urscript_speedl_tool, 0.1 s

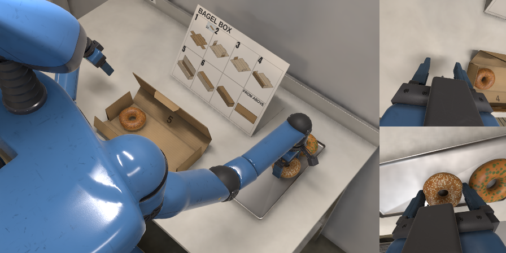R 329 1332 815, 0 100 1, 68 -1 73, 94. L -313 1248 1180, 30 92 23, 72 -6 -69, 60. Base. Camera 1356, 0 81 59, 100 0 0

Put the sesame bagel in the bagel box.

speedl(in_tool([-0.002, 0.007, 0.020, 0.00, 0.00, 0.00]), a=5) # right
rq_move(1) # right
speedl(in_tool([0.000, 0.000, 0.000, 0.00, 0.00, 0.00]), a=5) # left
rq_move(92) # left
set_base([0.000, 0.000, 0.00])
